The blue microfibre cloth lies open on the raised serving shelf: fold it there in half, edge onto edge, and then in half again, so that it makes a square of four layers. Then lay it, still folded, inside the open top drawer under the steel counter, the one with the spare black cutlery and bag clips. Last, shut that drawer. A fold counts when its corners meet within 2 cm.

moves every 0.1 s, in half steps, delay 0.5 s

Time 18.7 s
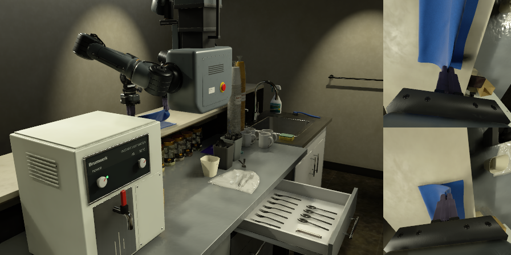C516 R462606741500600500579500439003e520513779 L420605685500600500579500439004e390510623

R536544477 L534546479
R527546482 L525550484
R516544488 L514546490
R509538493 L509536493
R505526497 L505526495
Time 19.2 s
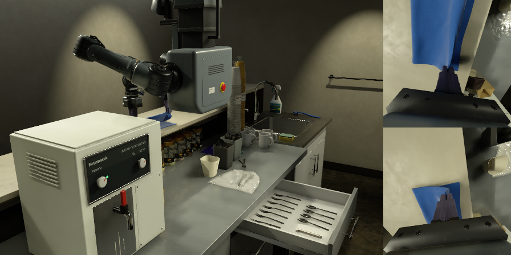C516 R466610738500600500579500439003e520515780 L424610683500600500579500439004e389512624

hold
R502502500
hold
hold
hold
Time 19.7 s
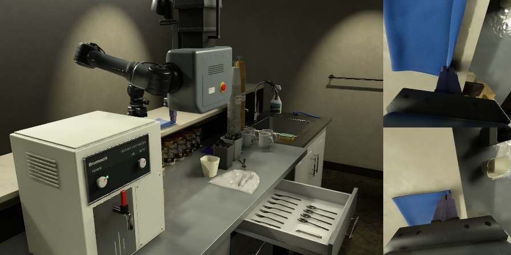C516 R472622734500600500579500439003e518522782 L430622679500600500579500439004e388520628

R500500500500500500533 L500500500500500500532
hold
hold
hold
hold
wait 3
